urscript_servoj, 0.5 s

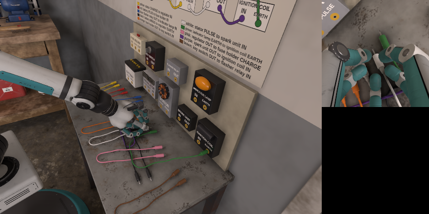R joints 32 -9 129 30 19 142, 524 -246 35, 66 -23 -71, -67 24 -70, 30, tips 0 -23 145, 20 -7 145, 13 18 145, -13 19 145, -20 -7 145. Torso joints 358. Base. Camera 145 -693 553, 59 55 -59, 71 -70 5
servoj([0.5671, -0.1646, 2.2498, 0.5209, 0.3323, 2.4865])
rq_move(207)
set_thumb([0.000, -0.023, 0.145])
set_index([0.020, -0.007, 0.145])
set_middle([0.013, 0.018, 0.145])
set_ring([-0.013, 0.019, 0.145])
set_little([-0.020, -0.007, 0.145])
set_torso([0.358])
set_base([0.000, 0.000, 0.0000])

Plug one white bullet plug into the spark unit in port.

servoj([0.5644, -0.1609, 2.2545, 0.5296, 0.3228, 2.4778])
rq_move(231)
set_thumb([0.000, -0.014, 0.143])
set_index([0.010, -0.004, 0.141])
set_middle([0.007, 0.010, 0.141])
set_ring([-0.007, 0.010, 0.141])
set_little([-0.010, -0.003, 0.141])
